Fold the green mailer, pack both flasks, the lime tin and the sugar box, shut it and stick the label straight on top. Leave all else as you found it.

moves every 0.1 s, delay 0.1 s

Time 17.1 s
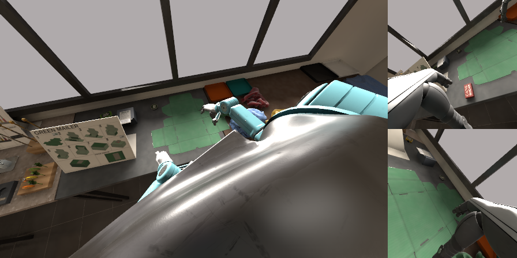C558 R519666369500600500438500578096t515488623i521606624m504606625e571604291 L467654290500600500563500422096t515512623i521394624m504394625e440610211 E462558

hold
E509497
E533490
E566481
E599471
E622464
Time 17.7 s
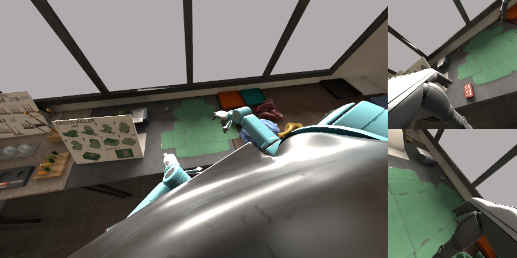C554 R551668359500600500457500590096t515488623i521606624m504606625e583605271 L481655295500600500543500410096t515512623i521394624m504394625e437612224 E475554

E632461
E626463
E606469
E573479
hold
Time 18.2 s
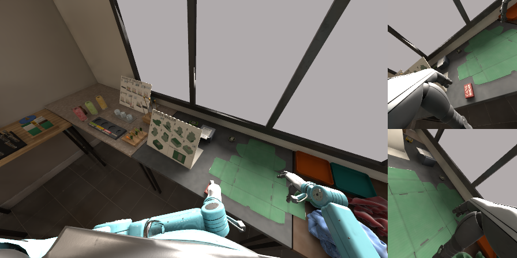C544 R615672305500600500515500599096t515488623i521606624m504606625e592609214 L521659291500600500485500401096t515512623i521394624m504394625e444616256 E509544

hold
hold
hold
hold
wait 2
L493495510500506500500
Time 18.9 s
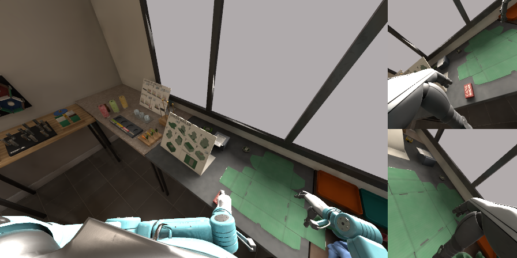C543 R621672294500600500524500597096t515488623i521606624m504606625e590610205 L527660288500600500476500403096t515512623i521394624m504394625e447616261 E514543

L487489520500512500500
L483486525500514500500
L483486525500514500500
L483486525500515500500
L484487525500515500500
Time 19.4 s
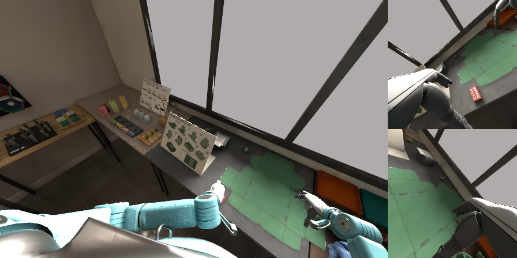C543 R621672294500600500524500597096t515488623i521606624m504606625e590610205 L519653300500600500453500412096t515512623i521394624m504394625e434613272 E514543

L484487526500514500500
L484487526499514500500e475482526
L484486526499514500500
L484486525500514500500
L484486524500515500500
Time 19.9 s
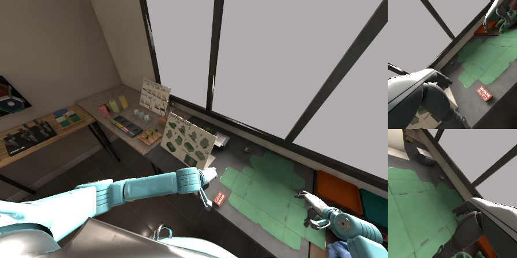C543 R621672294500600500524500597096t515488623i521606624m504606625e590610205 L510646313500600500432500427096t515512623i521394624m504394625e421604285 E514543

L484487524500515500500
L483488524500514500500
L483488525500514500500
L484488525499514500500
L484488526499514500500
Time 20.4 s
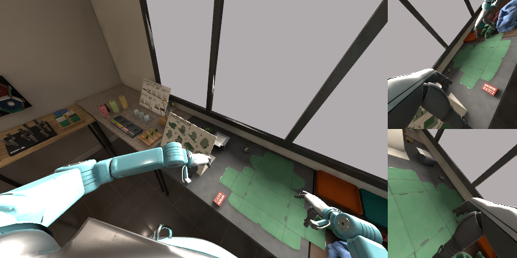C543 R621672294500600500524500597096t515488623i521606624m504606625e590610205 L502640325499600501416500446096t515512623i521394624m504394625e412594292 E514543

L484488526500514500500
L485488523500514500500
L491492514
L497497505500503500500
hold
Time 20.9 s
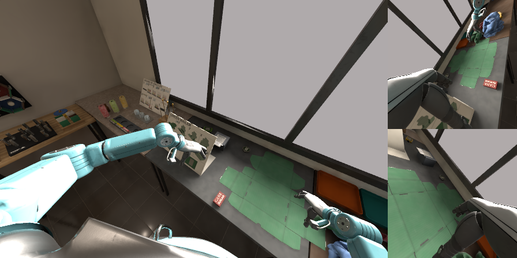C543 R621672294500600500524500597096t515488623i521606624m504606625e590610205 L496635335500600500407500464096t515512623i521394624m504394625e407584298 E514543

L500500500
hold
R498500501 B500499499
R496500503500499500500 B501498497
R494500504 B502497495
R492500506500498500500 B502496493
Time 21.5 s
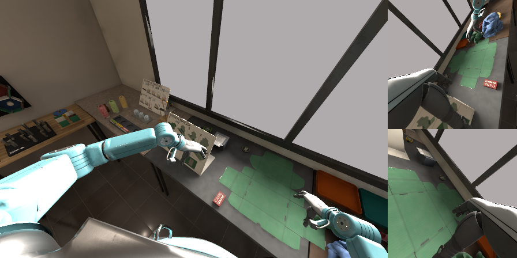C543 R620672295500600500523500597096t515488623i521606624m504606625e590610206 L496635335500600500407500464096t515512623i521394624m504394625e408584299 E514543

R489500508500498500500 B502494490
R487500508500498500500 B503493488
R485500509500497500500 B504492487
R482500511500497500500 B504491485
R480500513500497500500 B504490483
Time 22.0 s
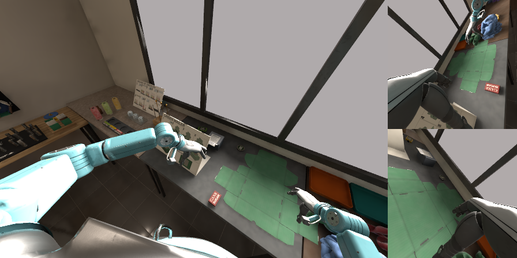C543 R613672299500600500519500598096t515488623i521606624m504606625e588612208 L496635335500600500407500464096t515512623i521394624m504394625e408584299 E514543

R478500513500496500500 B505490482
R476500512500496500500 B505489481
R475501513500496500500 B505488479
R474500514500495500500 B506487478
R472500514500495501500 B506487478
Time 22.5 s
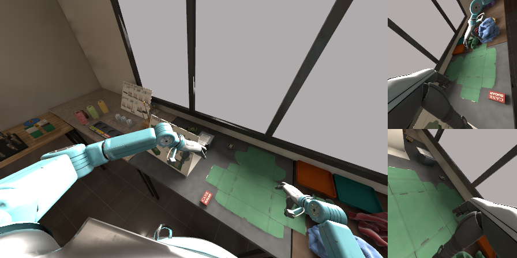C543 R601672305501600500512500599096t515488623i521606624m504606625e584614212 L496635335500600500407500464096t515512623i521394624m504394625e409584299 E514543

R471500513500495501500 B506486477
R470500513500495500500 B506486477
R471500513500495500500 B506486477
R470500512500496500500 B506486477
R470500511500496500500 B506486476
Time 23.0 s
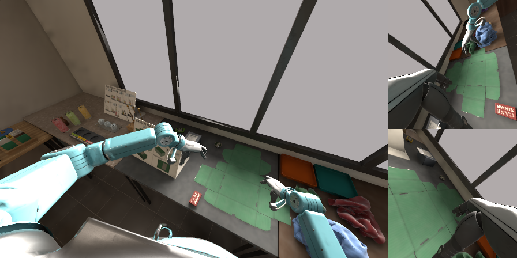C543 R587672312500600500504500600096t515488623i521606624m504606625e578615217 L496635335499600500407500464096t515512623i521394624m504394625e407584298 E514543

R470499511500495500500 B506487477
R471500510500495500500 B506487478
R472500509500495500500 B506487479
R473500508500496500500 B506488480
R475500507500496500500 B505489481
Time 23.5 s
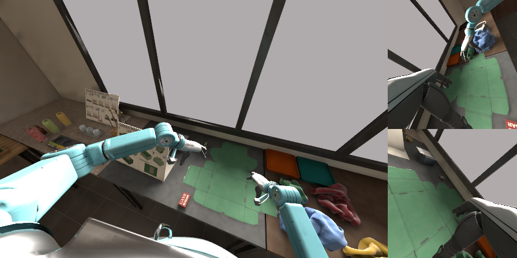C543 R570672318500600500495500600096t515488623i521606624m504606625e571617222 L496635335499600500407500464096t515512623i521394624m504394625e409584299 E514543

R475500506500496500500 B504489482
R478500505500497500500 B504490483
R480500505500497501500 B504491485
R483500505 B504493487
R485500504501498500500 B503494489
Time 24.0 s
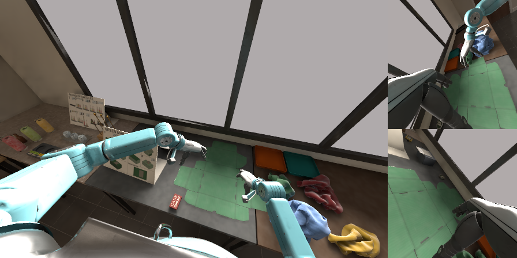C543 R558672321500600500489500599096t515488623i521606624m504606625e566617226 L495635335499600500407500464096t515512623i521394624m504394625e408584299 E514543

R487500502500498500500 B502495491
R490500501500498500500 B502496493
R494500501 B502497496
R497500501 B501498498
hold
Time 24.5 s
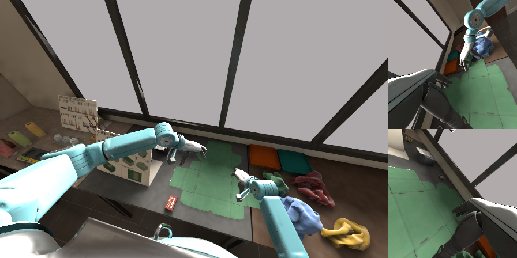C543 R553672322500600500486500599096t515488623i521606624m504606625e564617227 L495635335499600500407500464096t515512623i521394624m504394625e407584298 E514543

hold
hold
hold
hold
hold
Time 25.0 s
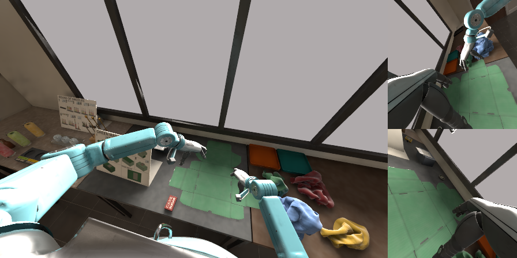C543 R553672322500600500486500599096t515488623i521606624m504606625e564617227 L496635335500600500407500464096t515512623i521394624m504394625e407584298 E514543

L500502500
R500499500e500504500 L500504500e501506499
L500506500
Re501509499 L500507500e500511499
Re501511499 L500508500e500513499
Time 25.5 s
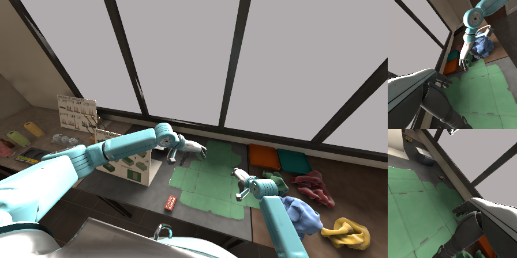C543 R553671322500600500486500599096t515488623i521606624m504606625e564618227 L495635335500600500407500464096t515512623i521394624m504394625e408586298 E514543

Re501513499 L500512499e501515499
Re501513500 L500512500e501515499
Re501514500 L500515500e501517499
Re501516501 L500516500e501518499
Re501518501 L500517500e500519500
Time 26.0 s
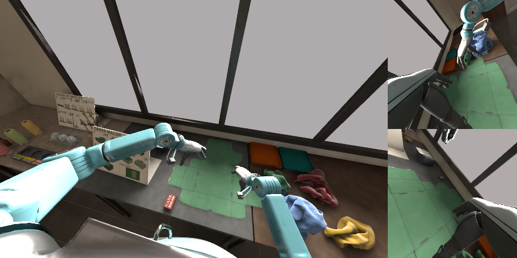C543 R553664321500600500486500599096t515488623i521606624m504606625e564618226 L495635335499600500407500464096t515512623i521394624m504394625e408587297 E514543

R500499500e501519502 L500519500e500521500
Re502520503 L500520500e501522500
Re502520504 L501521500e501523500
Re501521504 L501522500e501524500
Re501521505 L500522500e500524499
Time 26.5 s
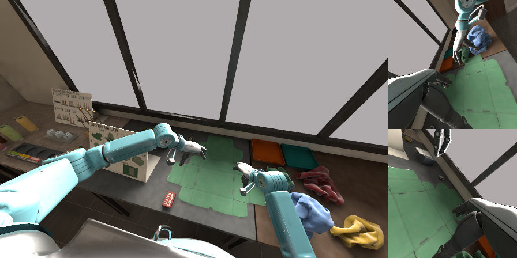C543 R553653321500600500486500599096t515488623i521606624m504606625e565618227 L495635334500600500407500464096t515512623i521394624m504394625e408588296 E514543

Re501521506 L500523500e500524499
Re502520507 L500523500e500524499
Re501520507 L500523500e500524499
Re501520507 L500523500e500523500
Re501520508 L500523500e500523500
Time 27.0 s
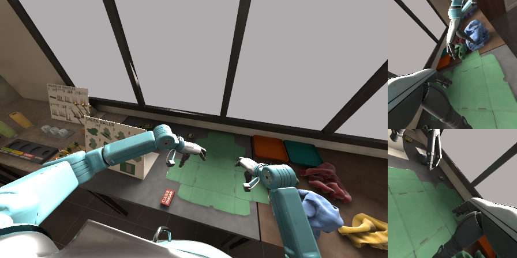C543 R552641320500600500486500599096t515488623i521606624m504606625e565618229 L495636333500600500407500464096t515512623i521394624m504394625e408590295 E514543

Re502520509 L500522500e500523500
Re501520510 L500522500e500524500
Re501520511 L500521500e500524500
Re501519511 L500521500e500523501
Re501519512 L500520500e500522501
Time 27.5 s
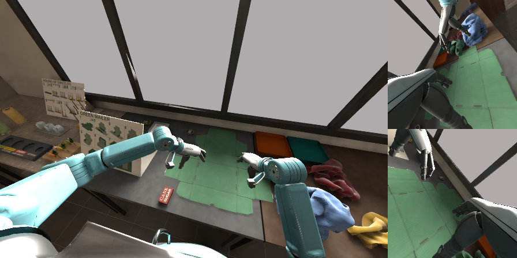C543 R552630318500600500486500599096t515488623i521606624m504606625e565617233 L495636332500600500407500464096t515512623i521394624m504394625e407591293 E514543

Re501519512 L500518500e499522501
R500501500e501519513 L500517500e499522502
Re501517513 L500516500e499520502
Re501513511 L500514500e500517501
Re501510509 L500511500e500514500
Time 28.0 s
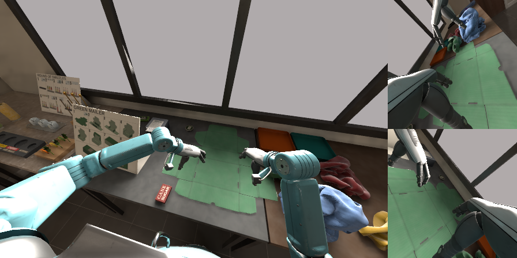C543 R552619316500600500486500599096t515488623i521606624m504606625e565615237 L494635329500600500407500464096t515512623i521394624m504394625e406591292 E514543

Re500508507 L500510500e500512500
R500501500e500507506 L500509500e500510500
L500507500
Re500504503 L500505500e500506500
L500503500
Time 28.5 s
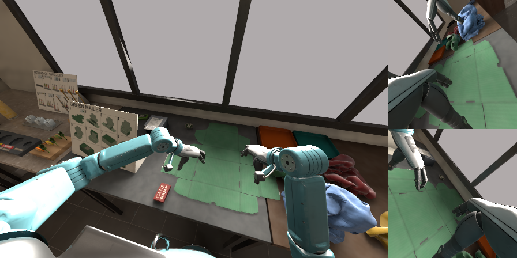C543 R551615315500600500486500599096t515488623i521606624m504606625e565614238 L494635329500600500407500464096t515512623i521394624m504394625e406591291 E514543

hold
hold
hold
E499500
E486506
E463515
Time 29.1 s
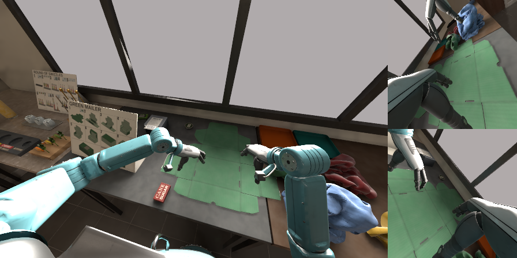C543 R551614315500600500486500599096t515488623i521606624m504606625e565614239 L493634328500600500407500464096t515512623i521394624m504394625e406591290 E514543

E445522
E445522
hold
hold
hold
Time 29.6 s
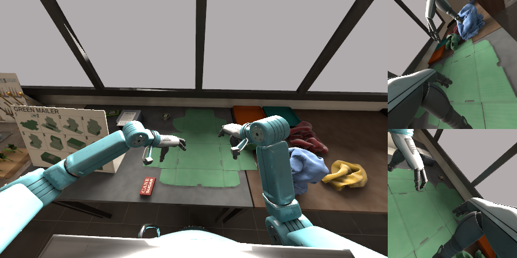C548 R529612326500600500463500593096t515488623i521606624m504606625e560611255 L470632326499600500418500443096t515512623i521394624m504394625e394589268 E501548

hold
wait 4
Ri499500500m500490500
Ri497500500m500466493
Ri495500500m501445471
Ri495500500m502450457
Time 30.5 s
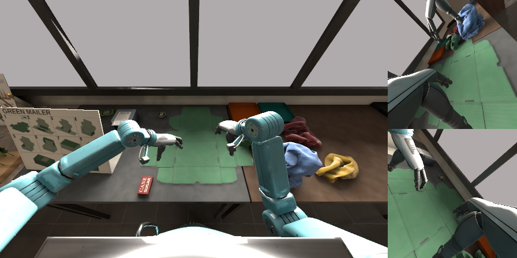C548 R528612326500600500462500593092t515488623i519606624m504584623e560611256 L469632325499600500418500442096t515512623i521394624m504394625e393588267 E500549

Rm502471460
Rm501491478
Rm500497492
Rm500500495
R499501499t500502501i500493502 L501501500t500498501i500502501m500502500
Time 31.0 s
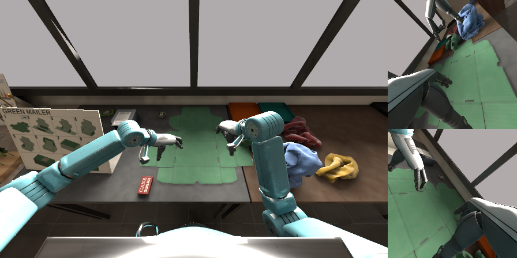C548 R528612326500600500462500593072t515488623i515605624m506543578e560611256 L469632325499600500418500442096t515512623i521394624m504394625e393588267 E500549

R497507493502500501500t500507502i500487502e508504490 L504503503500502500500t500493501i500507501m500508500
R493514486504500501500t500512501i500484498m500500499e516507479 L508507507500504500500t500489501i500511501m500512500
R492517481504501502500t500512501i500488495e520507473 L510508509500505500500t500488500i500513500m500512500
R491517481504501502500t500510500i500490488e521504473 L511508509500505500500t500488500i500511500m500512500
R491517482505500502500i500489484e521503474 L510509510500505500500t500497500i500501500m500501500
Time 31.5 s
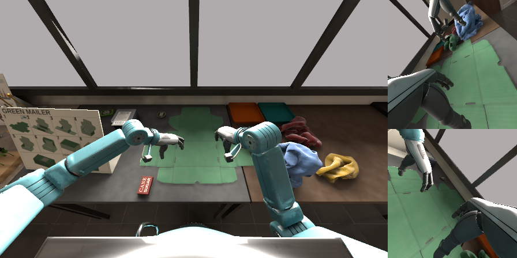C548 R525618320498600505463495593052t515499625i515587622m506544575e568614246 L472635328499600500415500447078t515500624i521408625m504406625e398589271 E500549

R490518483505500502500i500491488 L510510510500505500500t500486501i500508501m500506500
R490518482505501502500t500500497i500497493 L511510510500504500500t500496500i500504500
R490518480505501502500t500504493i500499498 L511508511500504500500t500492500m500503500
R491519480504500502500t500510486 L510508510500505499500t501482498i500511499m500507499
R490519481504500502500t501511483i500499500 L510509510500505499500t500502500i500499500m500501500
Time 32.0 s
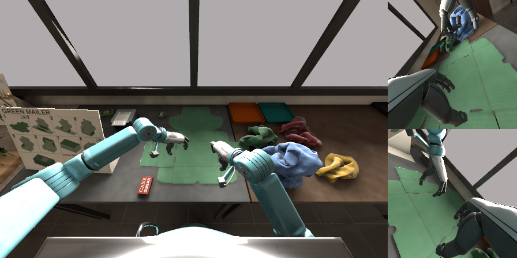C548 R520626312495599513464486592040t515505623i516577607m506544575e571615233 L477639333499600500411499454061t515490625i521415626m504413625e404590275 E500549

R489519482505500502500t500509492i500498500 L509509511500505500500i500498500m500501500
R489518483505501502500t500505503i501492498m500500498 L509508511501505500500t499511500
R489519482505501502500t500499500i500500501m500500499 L510509510501505500500
R489518482504500502500t500501498i501497499 L510509509500504500500
R492512487503500501500t501508493i501495498m500500497 L507506505500503500500
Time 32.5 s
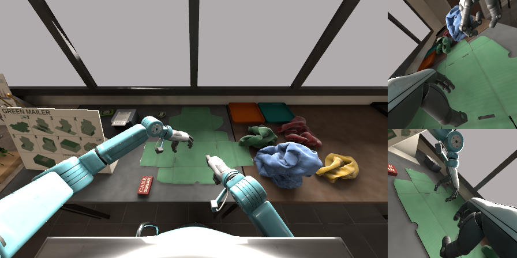C548 R515636303492597522466477591026t516517613i517572607m506544573e571614216 L482644339500600500407500462061t515491624i521415626m504415625e411590279 E500549

Rt500500496i499503500m500500501 L503503502
Rt500499497i499505501
Rt500496499i499506502 L500500500
hold
R501504500498503500500e500500504 L500501500
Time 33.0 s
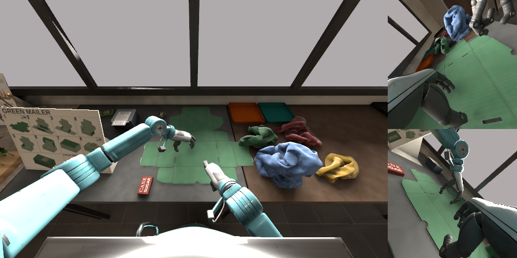C548 R513639300491597524466474591027t516518606i516576607m506544574e571613211 L484646340500600500406500465062t515492624i521415626m504415625e414590281 E500549

R502508500496506499500 L500503500
R502510501494507499500e494502505 L500504500
R501509501494507499500e493503507 L500503500
R501509501495507498500e493503507 L500503500
R501510501495508498500e493502507
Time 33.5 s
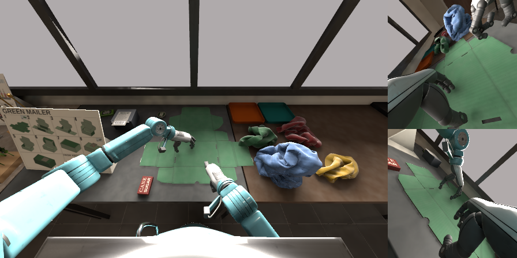C548 R514643300495598517476482595027t516518606i516576608m506544574e568614214 L484647340500600500406500465062t515492624i521415626m504415625e415591280 E500549

R500511501494508499500 L500503499
R500510501495507499500e492502508 L501503499
R500510501495506499500e496502509 L501504500
R501510501496506499500e498502508 L500503500
R500512500e501501506 L500504500
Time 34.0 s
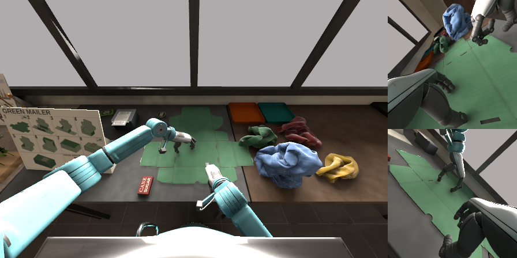C548 R514649300499600508488492599027t516518606i516576608m506544574e565615218 L485648340500600500406500465062t515492624i521415626m504415625e415591280 E500549

R499513500e505500505 L499505500
R500509500
Li500499500m500499501
Lm500498501
hold
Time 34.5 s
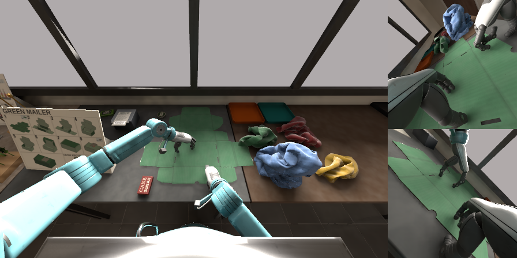C548 R514653300499600507490493599027t516518606i516576608m506544574e566615219 L485648340501600500406501465062t515492624i521415625m504416625e415591280 E500549

R500500501 Li500498500
R500501502e503501505
R500501503e505501509 Lm499497501
R500501504e506500510
R500501504e506499510 Lt500499501
R500500504 L499505500
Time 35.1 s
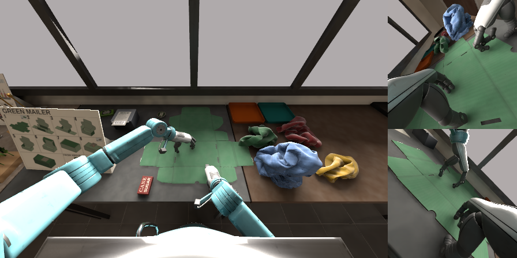C548 R514653301499600507490493599027t516518606i516576608m506544574e569615222 L485648340501600500406501465063t515492624i521414625m504415625e415591280 E500549

R500500504 Li500501500m499496501
hold
Lt500501500i500501500m500497500
Lt500497500i500502500m500501500
Lt500492500i500505500m500502500
Lt500489499i500506500m500503500
R500501501 Lt500490499
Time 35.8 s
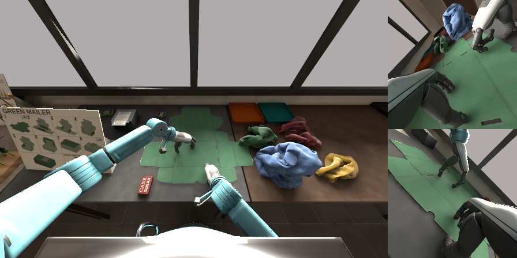C548 R514653302499600507490493599027t516518606i516576608m506544574e569615223 L485648340500600500406500465062t515492625i521416625m504415625e416591281 E500549

R500502501 Lt500492499m500502500
Lt500498500i500501500m501500500
Lt500501500i500499500m500499500
Lt500502500
Lt500503500i500498500
Lt500504500m500499500
R500501501 Li500497500
R500501502 Lt500505500m500498500
hold
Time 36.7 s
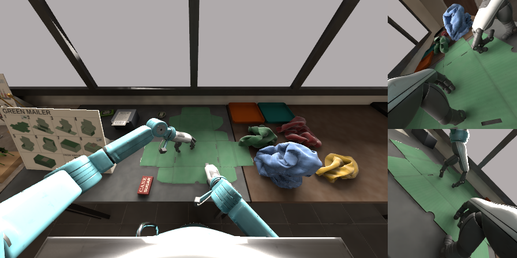C548 R514653302499600507490493599027t516517606i516576608m506544574e569615224 L485648341501600500406501465055t515486624i521418625m504416625e416591281 E500549

R500501502
R500501502
R500502503
R500501503
R501501503
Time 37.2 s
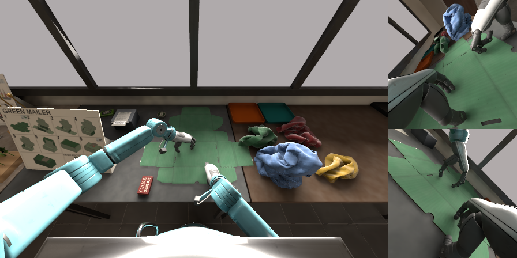C548 R514653303499600507490493599027t516517606i516576608m506544574e569616224 L485648341501600500406501465057t515488624i521418625m504415625e416591281 E500549

hold
Rt499500500
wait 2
R500500501t499501500
R500498501
R500497502500500500500
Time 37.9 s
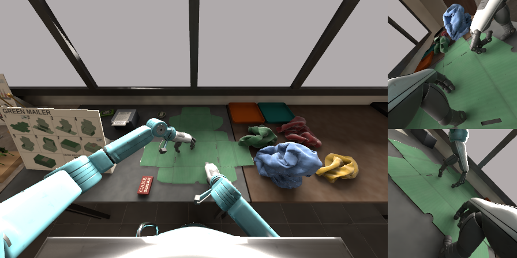C548 R514653303499600507490493599028t516517607i516576608m506544574e569616225 L485648340501600500406501465057t515488624i521417625m504415625e416591281 E500549

R500496502
R500495502
R500495501
R500496501t500502499
R500496501t500501499
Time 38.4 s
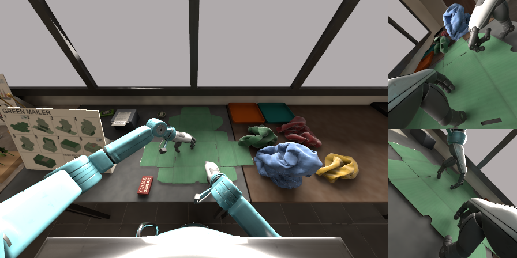C548 R514651304499600507490493599027t516518607i516576608m506544574e568616225 L485648341501600500406501465057t515488624i521417625m504415625e416591280 E500549

R500496501
R499497501t500499500
hold
R500499500
hold
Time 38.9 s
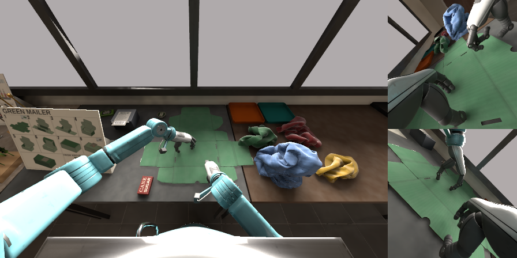C548 R514649304499600507490493599027t516518606i516576608m506544574e568616225 L485648340501600500406501465057t515488624i521417625m504415625e416591280 E500549

hold
R489501498500498500500e501500508
R479502495500496500500e501500514
R476502494500495500500e500500517 L498505500
R476503495499495500500e498500517
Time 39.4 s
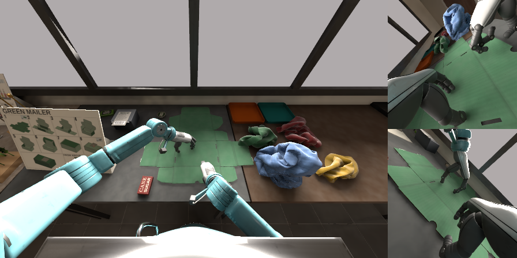C548 R508650303499600507486493599027t516517606i516576608m506544574e568616228 L485648341501600500406501465057t515488624i521417625m504415625e416591280 E500549

R475503497499496500500
R473503499500496500500
R474503500500496500500 L498505500
R477503501500497500500
R487503501
